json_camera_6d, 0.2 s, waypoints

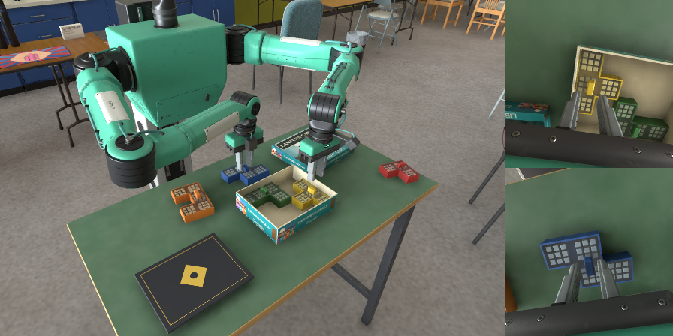R -24 -11 1091, -1 81 59, 81 -34 48, 26. L 181 18 970, -1 81 59, -80 35 -49, 25. Base. Camera 681, 0 -81 -59
{"right": {"position": [-0.024, -0.011, 1.091], "rotation": [-0.587, -0.478, 0.654, 0.810, -0.341, 0.477], "gripper": 0.026}, "left": {"position": [0.181, 0.018, 0.970], "rotation": [0.604, 0.469, -0.644, -0.797, 0.350, -0.492], "gripper": 0.025}, "base": [0.000, 0.000, 0.000]}

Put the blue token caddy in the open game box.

{"right": {"position": [-0.024, -0.005, 1.096], "rotation": [-0.591, -0.476, 0.652, 0.807, -0.341, 0.482], "gripper": 0.000}, "left": {"position": [0.251, -0.016, 0.983], "rotation": [0.191, 0.576, -0.795, -0.982, 0.106, -0.159], "gripper": 0.025}, "base": [0.001, 0.000, 0.000]}
